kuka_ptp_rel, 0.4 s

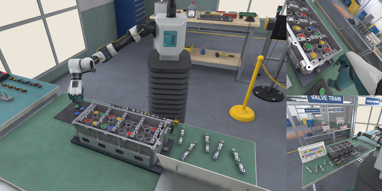R joints 15 58 92 63 -68 -8, 489 -513 170, 0 0 -100, 99 17 0, 24, tips 15 19 124, 15 74 125, 7 44 74, -10 40 66, -21 39 59. Torso joints 365. Base. Camera 1368 -18 853, -82 -11 -57, -12 99 -3

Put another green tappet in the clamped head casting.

PTP_REL {A1 -1.35, A2 -1.20, A3 -14.46, A4 9.65, A5 5.04, A6 -22.25}
GRIP(24.3)
